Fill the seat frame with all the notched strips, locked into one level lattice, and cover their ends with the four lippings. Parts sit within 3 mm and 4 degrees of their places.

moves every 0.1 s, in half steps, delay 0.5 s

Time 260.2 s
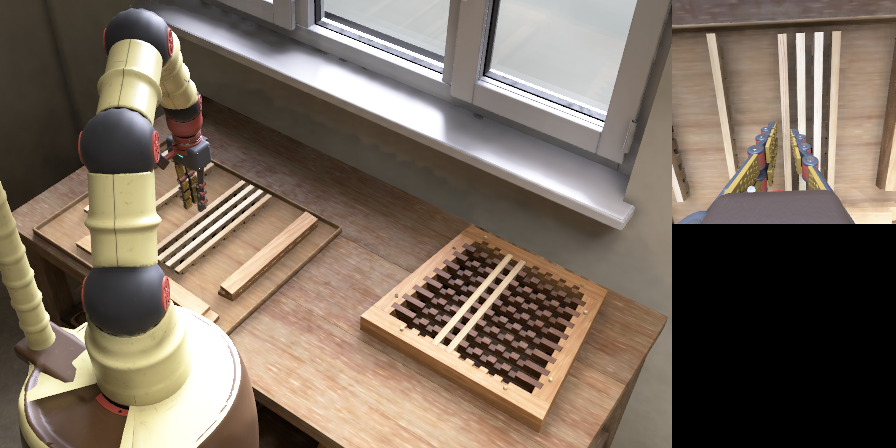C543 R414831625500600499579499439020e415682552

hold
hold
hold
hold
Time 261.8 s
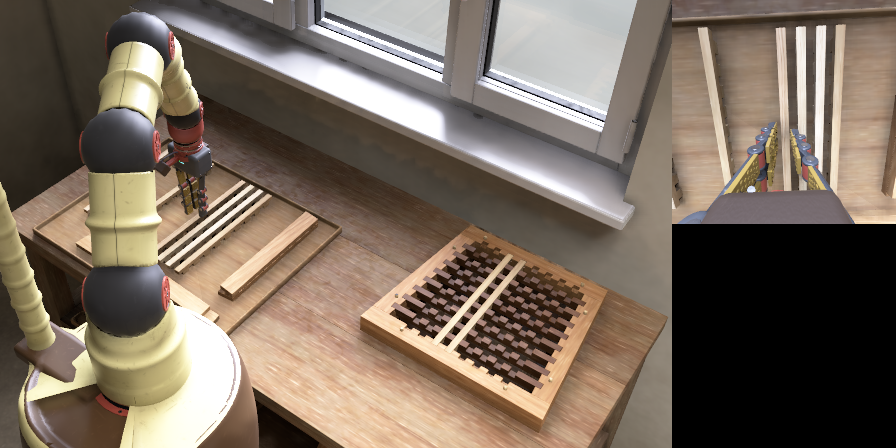C543 R414834624500600499580500439020e416684553

hold
R499500497
R499502497
R499504497
R499504497
R500504496
R500504496
R499504497
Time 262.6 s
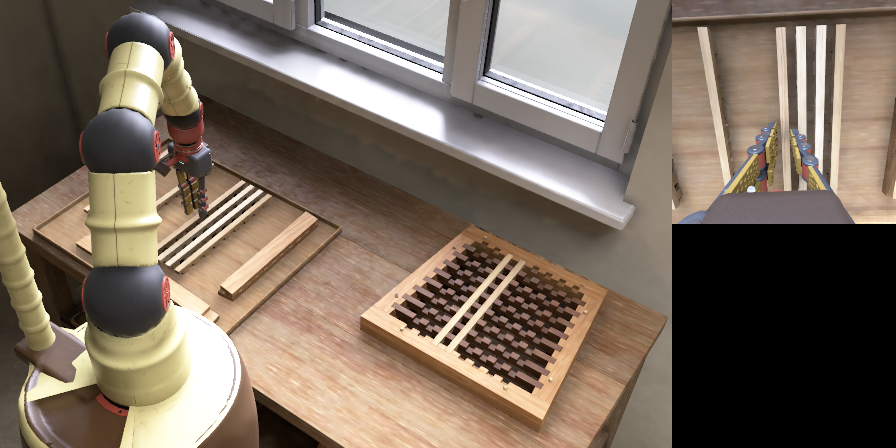C543 R414834624500600499579500439020e416684553

R499504497
R499502497
hold
hold
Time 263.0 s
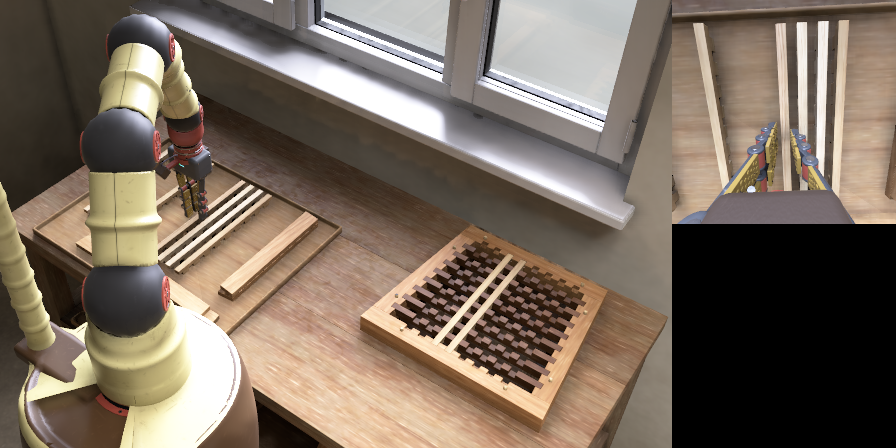C543 R414836624500600499580500439020e415686554

R501496498
hold
hold
hold
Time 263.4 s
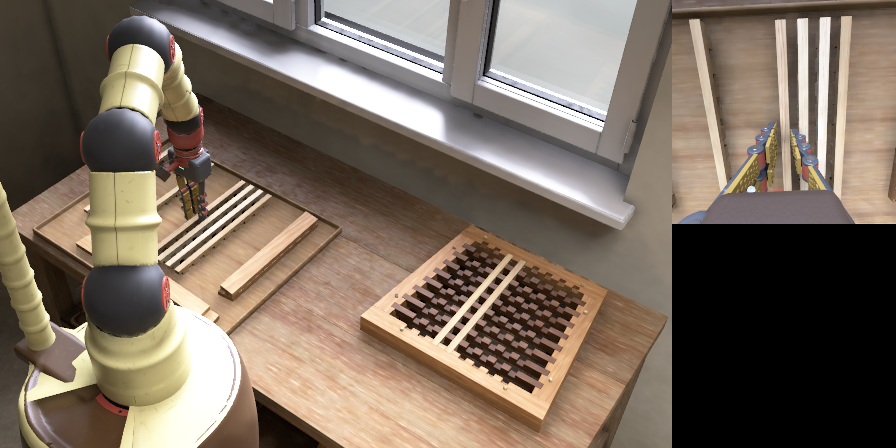C543 R414838624500600499579500439020e415687555

R501496498500500500489
hold
hold
R500496496
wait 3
R501496498500500500496
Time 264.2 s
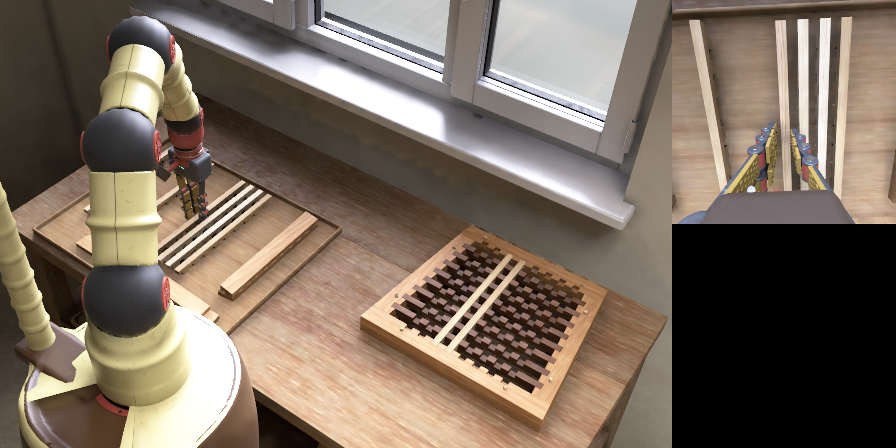C543 R414838624500600499580500439020e415687555

R501496498500500500504
hold
hold
hold
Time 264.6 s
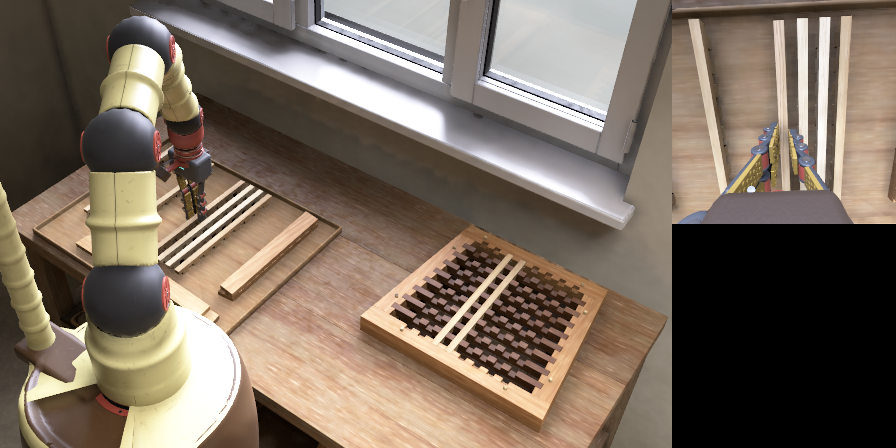C543 R414838624500600499580500439013e415687555

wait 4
R499488497
R499480497
R501468498
R503460499
R506448497
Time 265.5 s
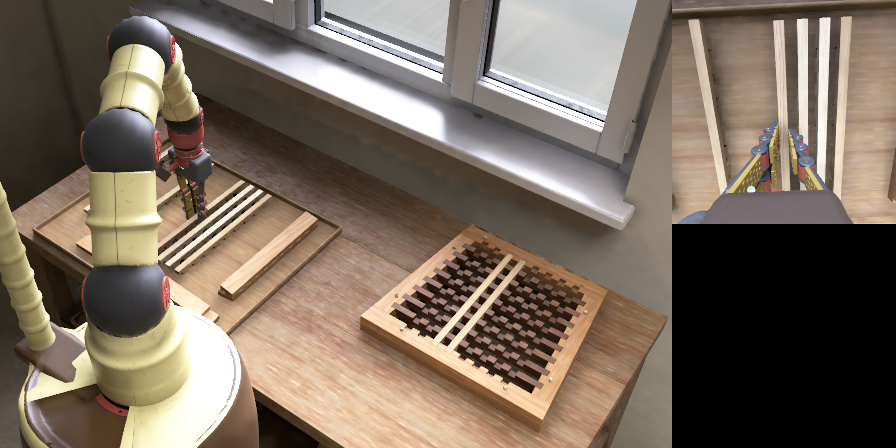C543 R414838624500600499580499439013e415687555

R512442491
R537444480
R562456469
R580474461
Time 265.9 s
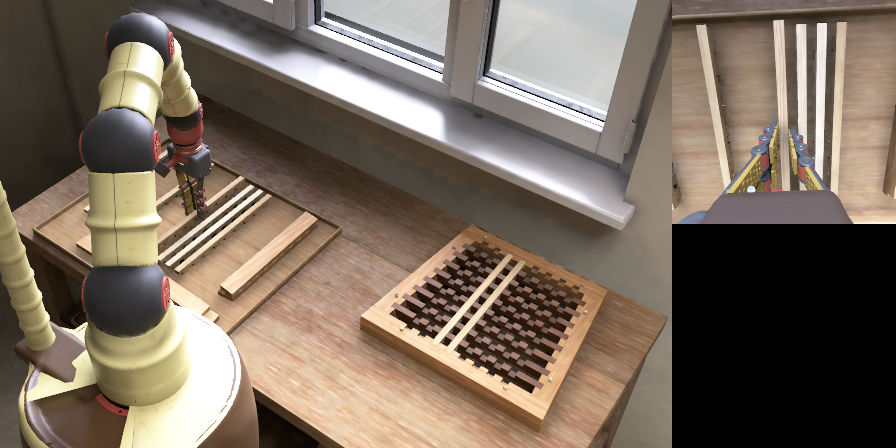C543 R414834624500600499580500439013e415685553

R589488459
R590496460
R590496460
R591494458
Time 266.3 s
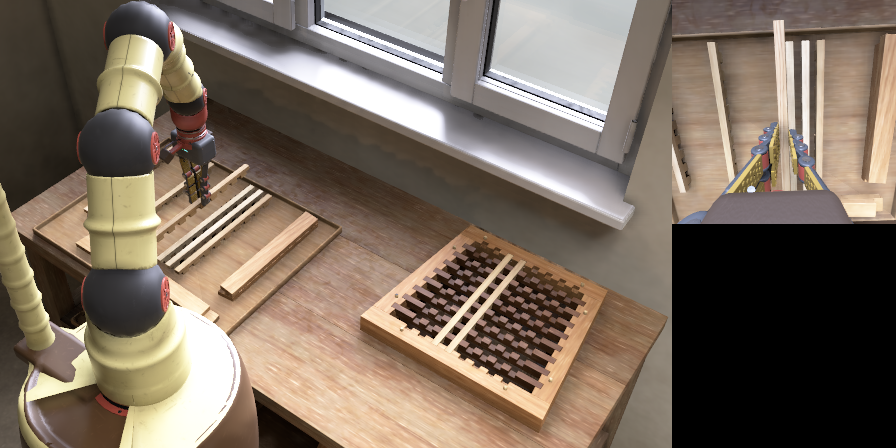C543 R419823622500600500580500439013e418677548

R592492456
R594492457
R595494456
R594496457
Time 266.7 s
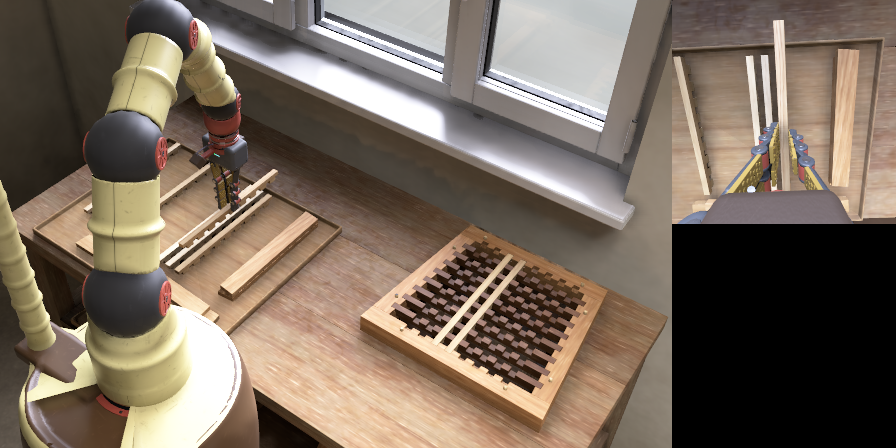C543 R438821614499600499580500439013e427672543

R593496459
R594496457
R595494456
R595494456
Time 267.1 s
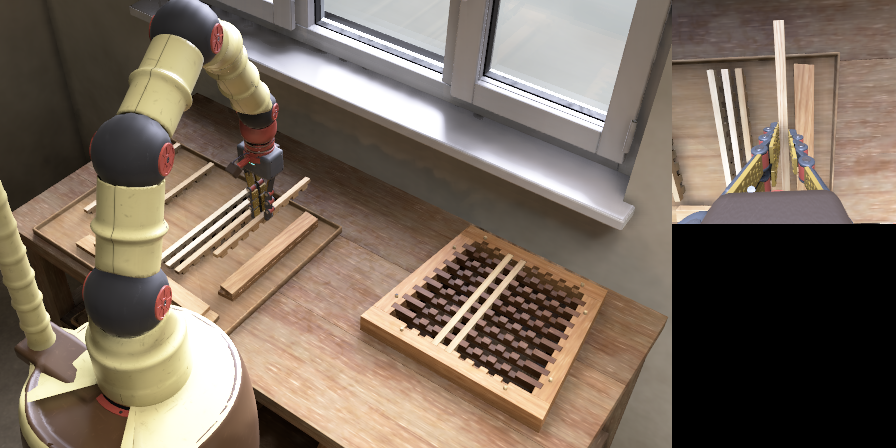C543 R458820605499600500580500439013e438670539

R592494456
R590496460
R591496463
R589498462
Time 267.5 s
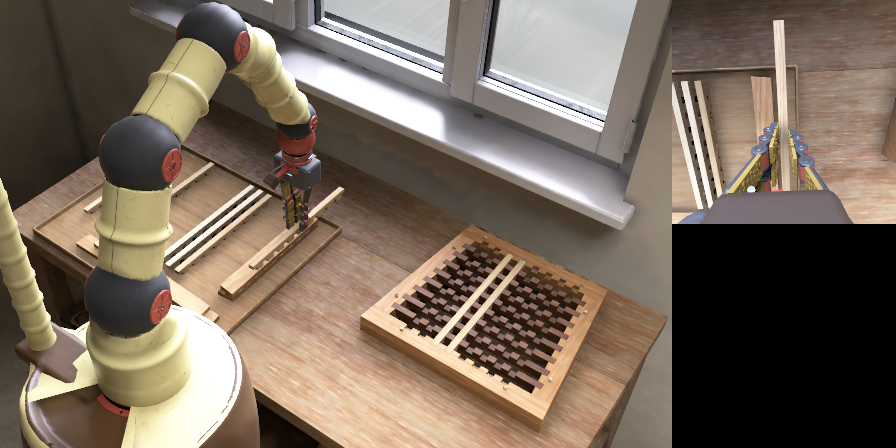C543 R478820596499600499579500439013e448670534

R590498460
R593494459
R597490457
R598490455
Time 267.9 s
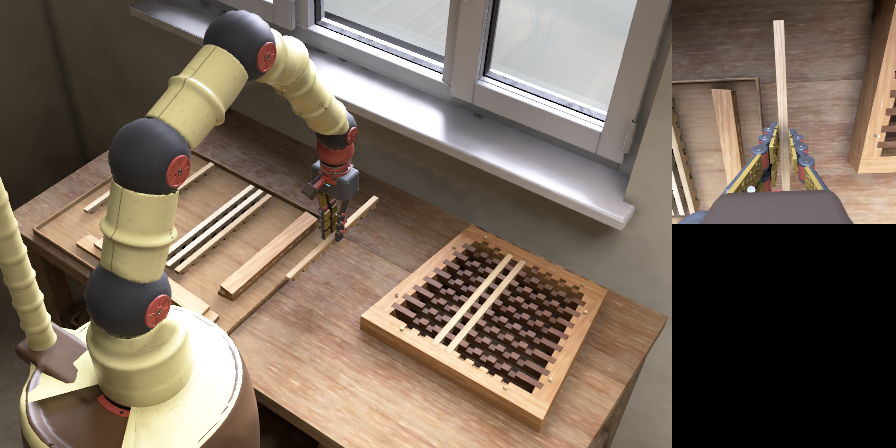C543 R497820588499600500580500439013e459670529

R595496451
R588498452
R582496458
R573492462
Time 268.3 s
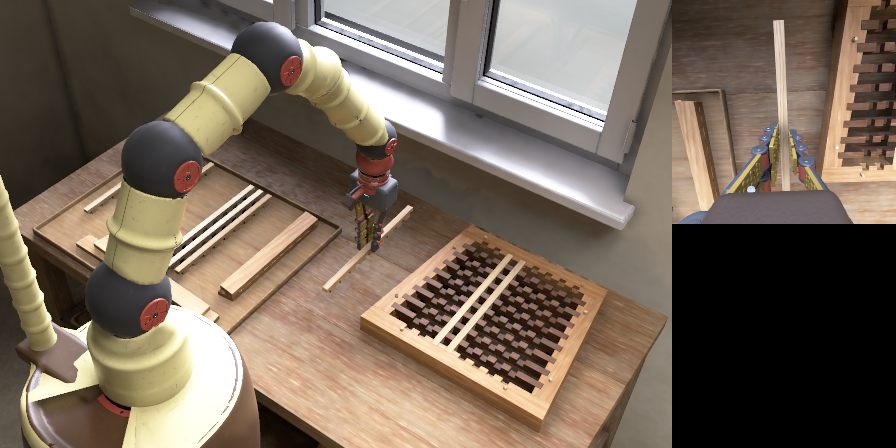C543 R517820579499600499580500439013e469672525

R570492467
R566490469
R563492472
R555496477
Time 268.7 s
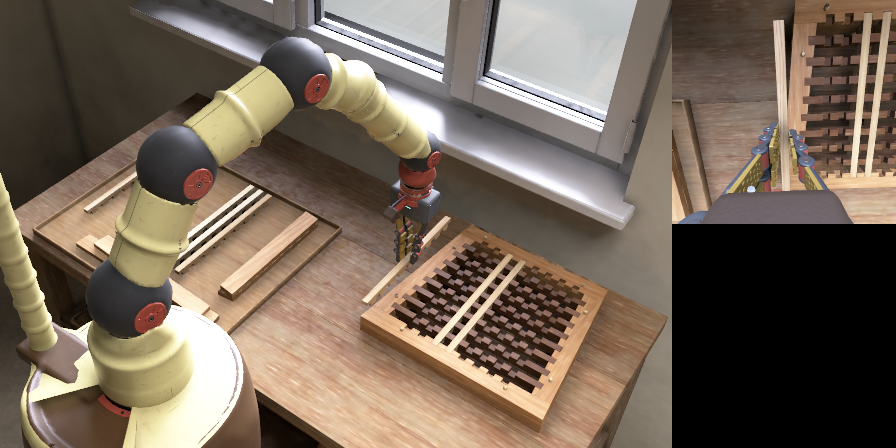C543 R537819570499600499580500439013e479676519

R550502481
R536514486
R521524491
R509526496
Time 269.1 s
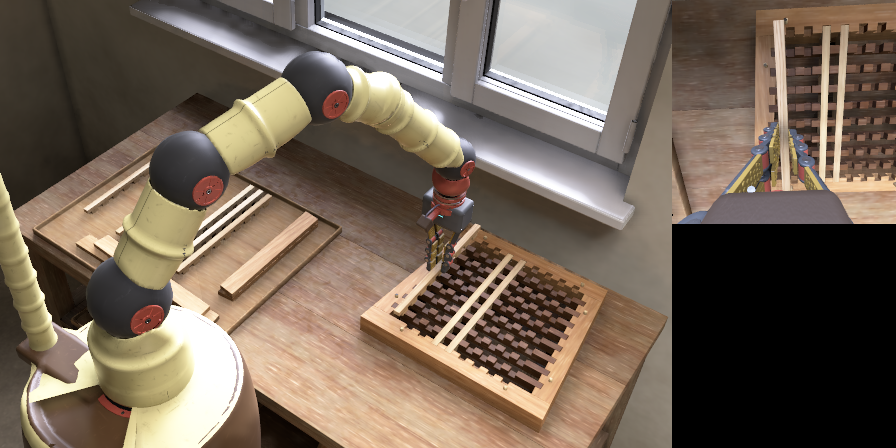C543 R552818563499600499580500439013e487679515

R503522499
R498516499
R497510501
hold
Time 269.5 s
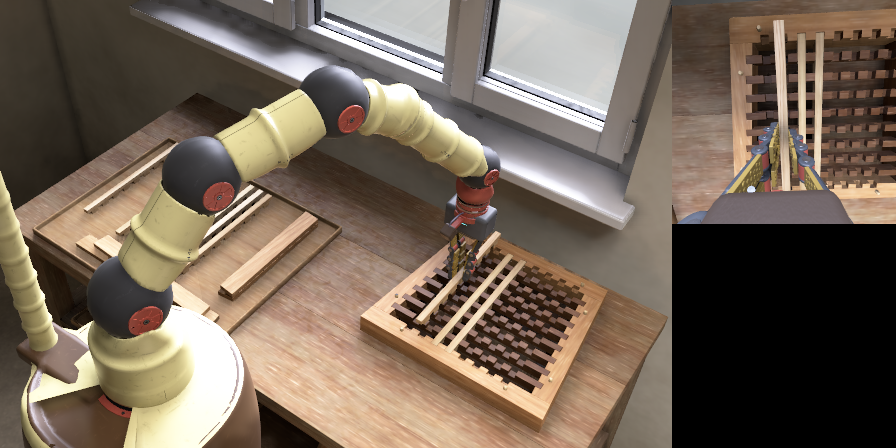C543 R562821559499600499579500439013e493684513

hold
hold
hold
hold
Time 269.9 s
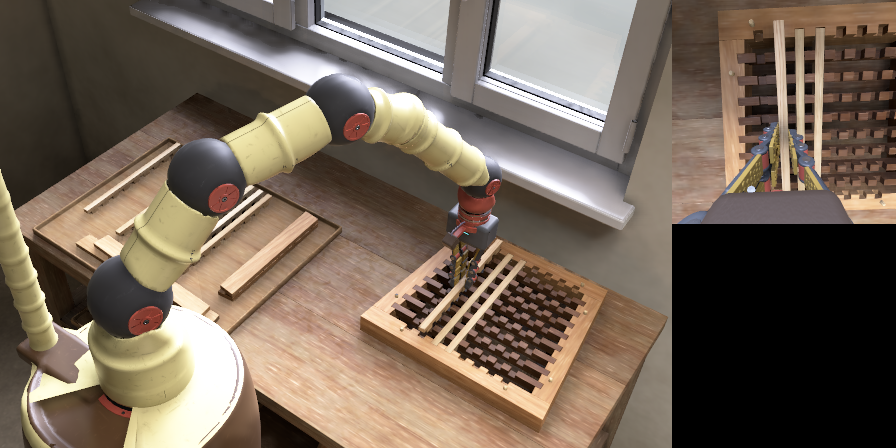C543 R563826559500600499580500439013e495688514

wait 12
R495496501
hold
hold
hold
hold
R498498499
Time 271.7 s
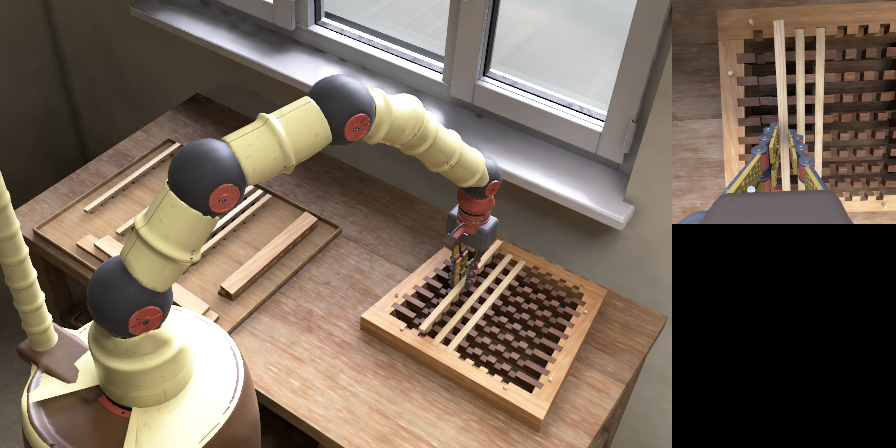C543 R563826559500600499579500439013e496688514

hold
R498498499
hold
hold
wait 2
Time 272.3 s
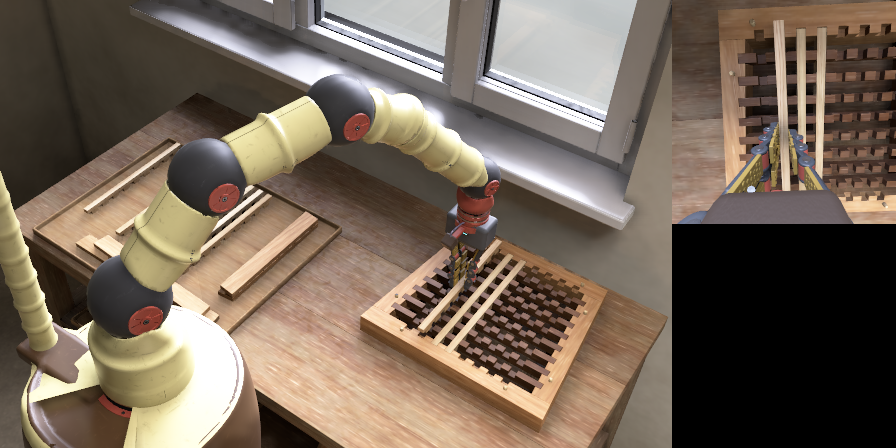C543 R563827559500600499580500439013e496688514

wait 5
R499498502
R498498503
R498500503
hold
hold
hold
hold
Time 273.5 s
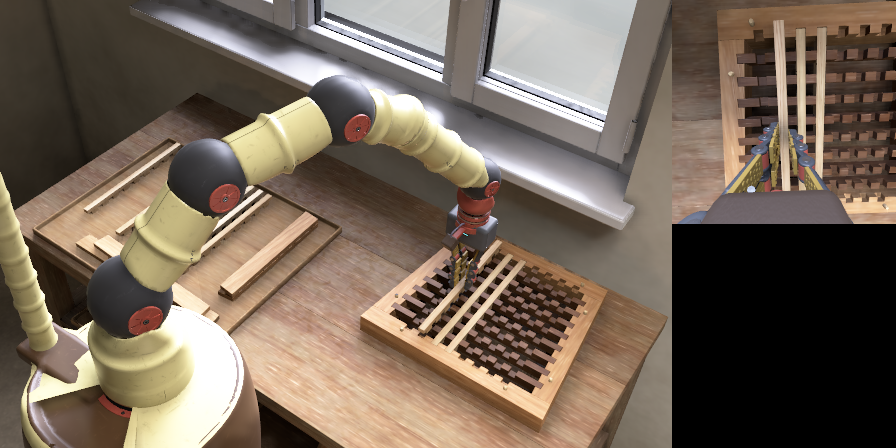C543 R563827559500600499579500439013e496689515

hold
hold
hold
hold
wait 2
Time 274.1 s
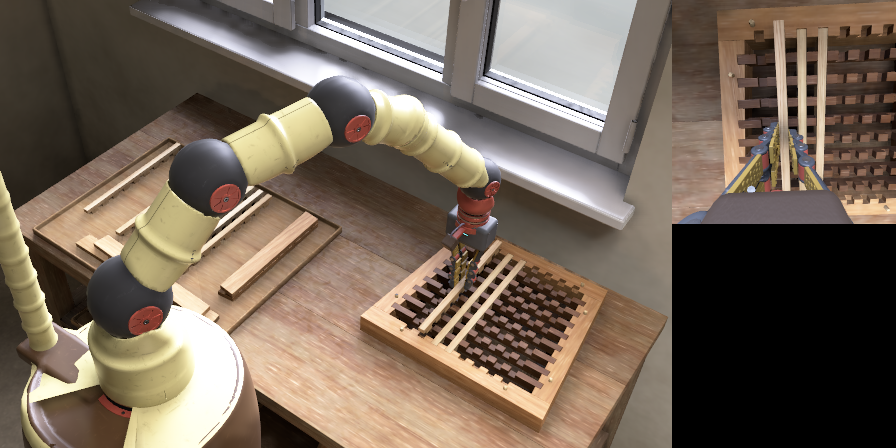C543 R563827560500600499580500439013e496689515

R497496498
hold
R499496497
hold
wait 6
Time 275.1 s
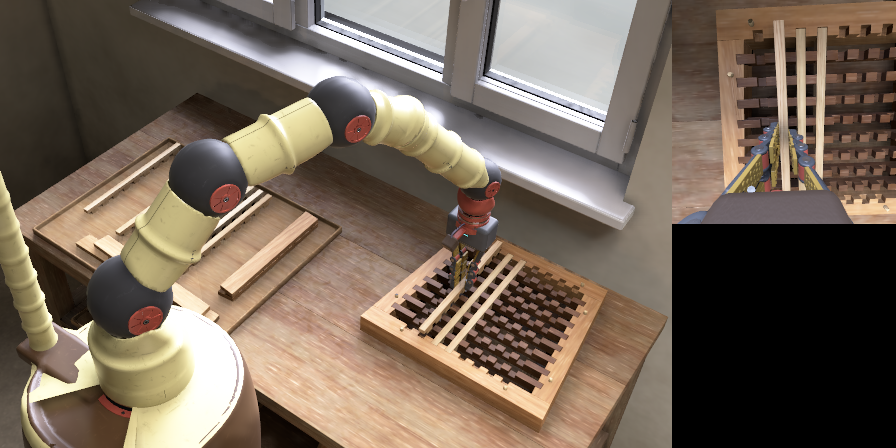C543 R564828559500600499579500439013e496689515

hold
hold
hold
hold
hold
R496496500
hold
R496496500
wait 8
R498498499
R497500498
R497504501
R497506501
R497506501
R497506498
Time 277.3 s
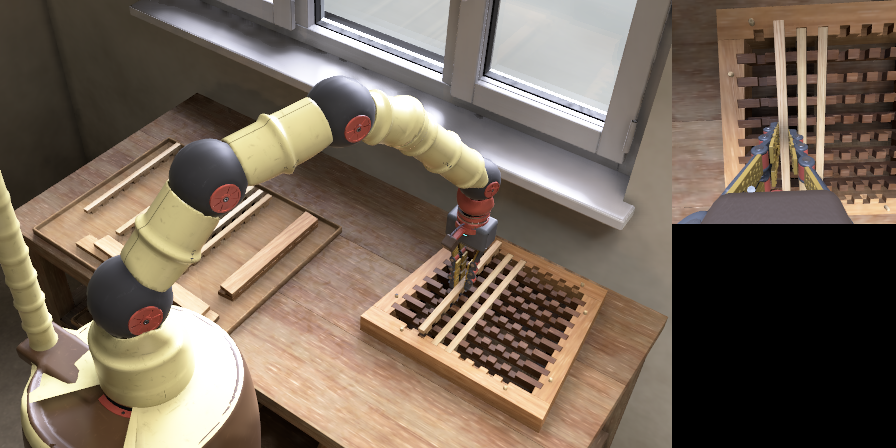C543 R563828560500600499580500439013e496689515

R497506498
R497504498
R497502501
R497500501
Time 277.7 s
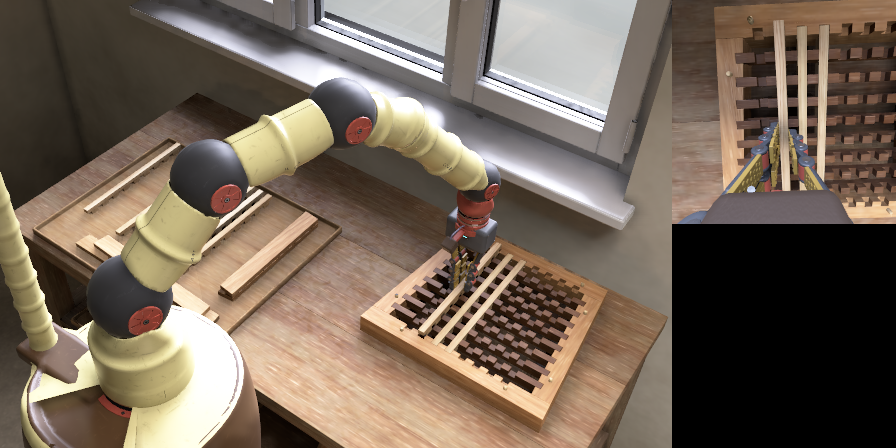C543 R563829560500600499579500439013e496690515

hold
hold
hold
hold
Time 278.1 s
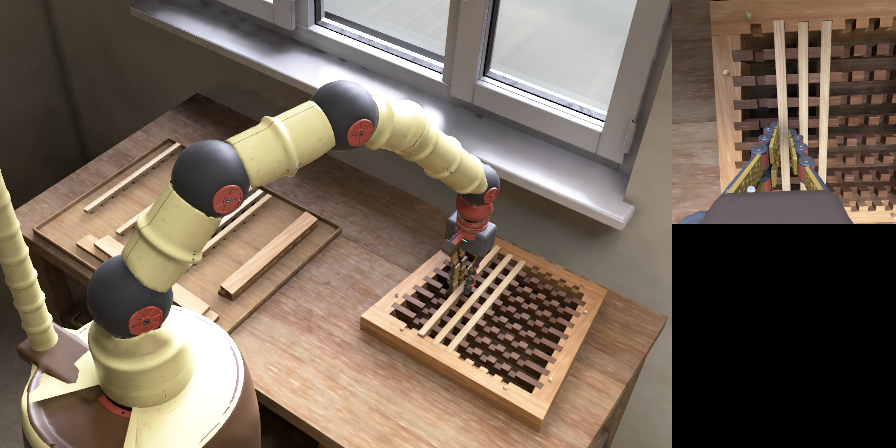C543 R563831560500600499579500439013e497692515

hold
hold
hold
R496498500500500500514
R496498500500500500507
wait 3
R497498498
hold
hold
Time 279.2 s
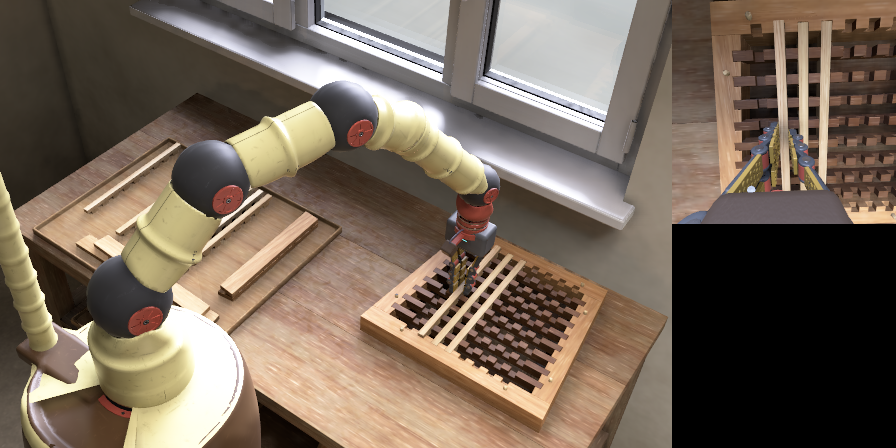C543 R563831560500600499579500439013e497692515

hold
hold
hold
hold
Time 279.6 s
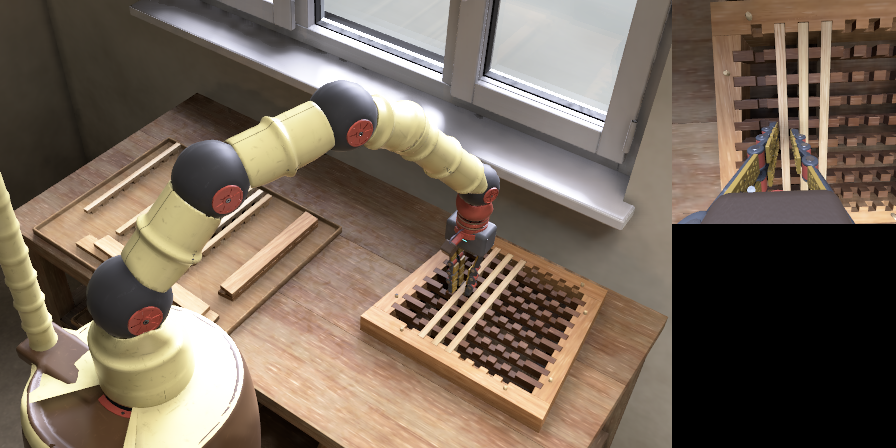C543 R563831560500600499579500439020e497692515

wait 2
R496492500
R496482500
R497468501
R495458501
R477452508
R459452515
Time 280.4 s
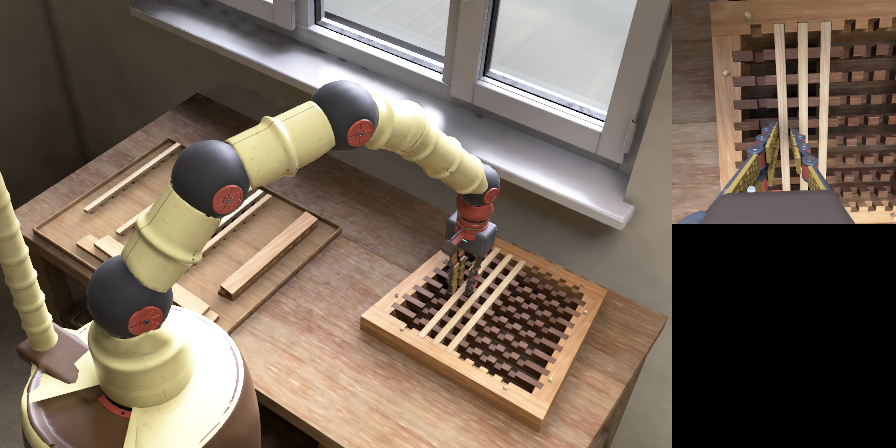C543 R563831560500600500579500439020e497692515

R437468526
R421486533
R411496538
R408494539
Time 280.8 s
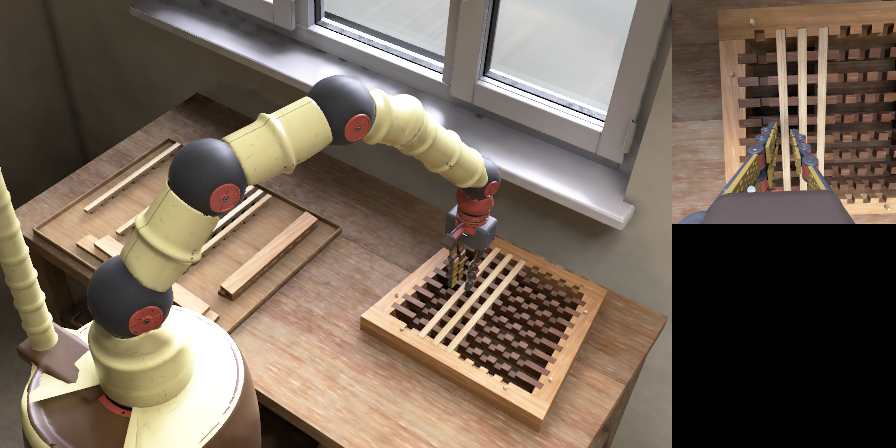C543 R563826560500600499579500439020e495688515

R402496538
R399496539
R397496538
R399492539
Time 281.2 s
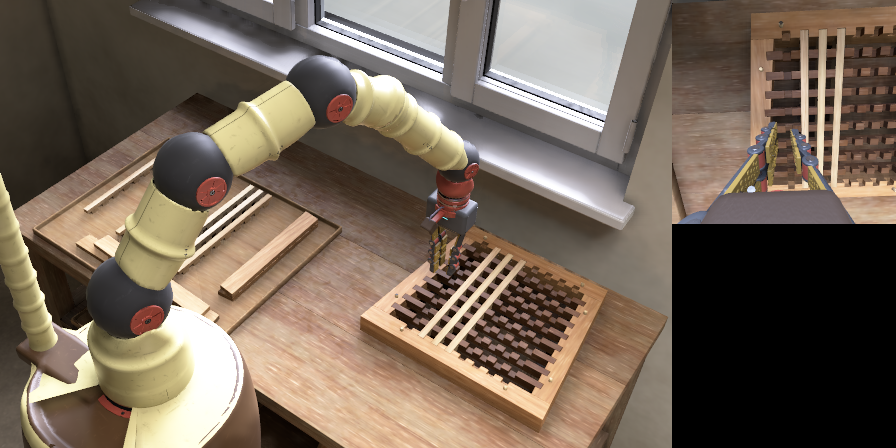C543 R551820565500600499579500439020e487680516

R401492540
R402496538
R402496538
R403496536
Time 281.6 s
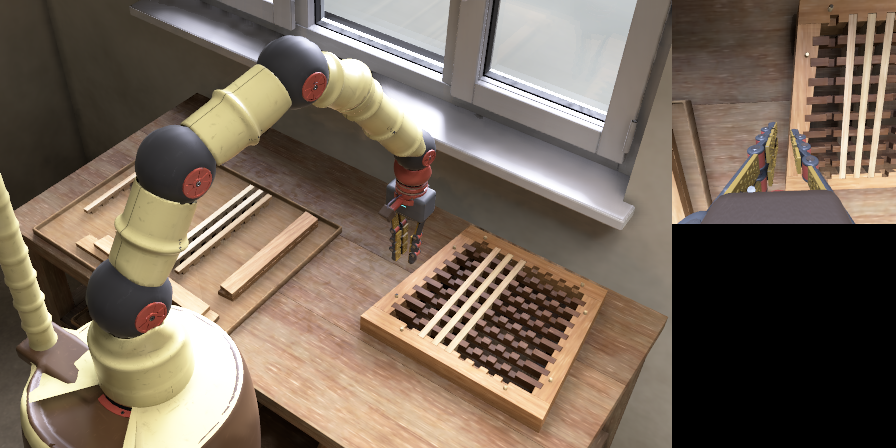C543 R531820573500600499579499439020e477675521

R402498538
R402502538
R404498537
R408494535
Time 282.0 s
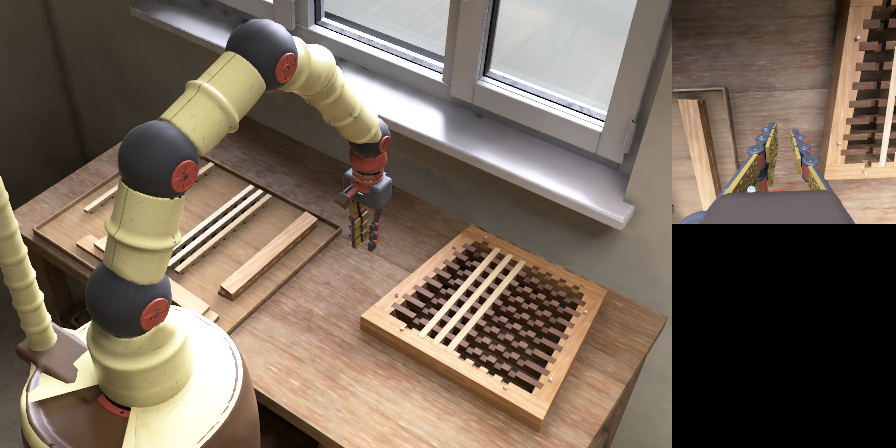C543 R510819582501600499579499439020e466671526

R406492534
R406496534
R406498538
R406498543
